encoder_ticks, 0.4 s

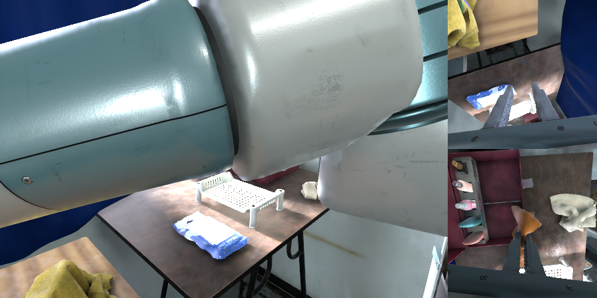R joints 74 89 -75 99 91 -92 129, 441 -634 217, -5 1 -100, -88 47 5, 8. L joints 70 42 -72 99 -84 65 -59, 633 91 204, 6 -61 -79, 93 -25 26, 39. Torso joints 749. Base. Camera 70 454 461, 47 -84 -27, -87 -49 1
2890,3055,1199,3180,3080,1002,3512,8,2845,2524,1233,3177,1094,2783,1379,39,749,0,0,2048

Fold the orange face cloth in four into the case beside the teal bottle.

2858,3022,1181,3129,3067,1044,3434,5,2845,2524,1233,3177,1094,2783,1379,39,749,0,0,2048
